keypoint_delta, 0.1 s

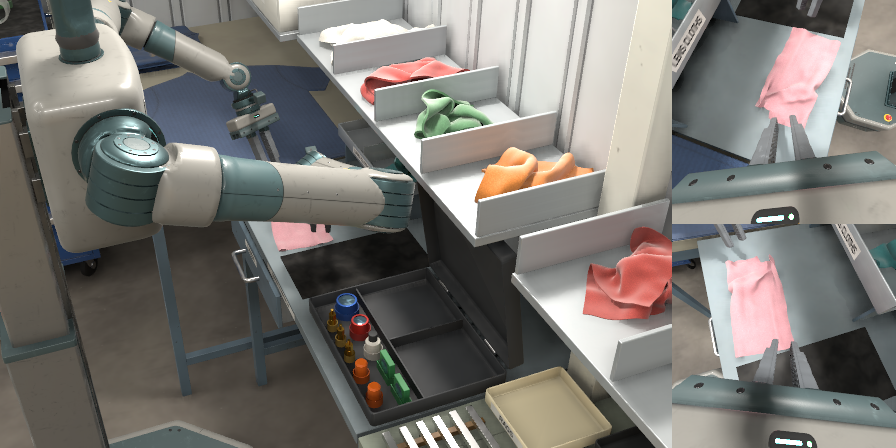R -60 1132 1587, 3 87 49, 100 0 -7, 22. L -183 1132 1823, 34 88 -34, -69 -1 -72, 22. Base. Camera 1191, -1 58 82, 100 2 0

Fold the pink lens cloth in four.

R489480495515504496513505483 L506479491499509517487512527 B500500500
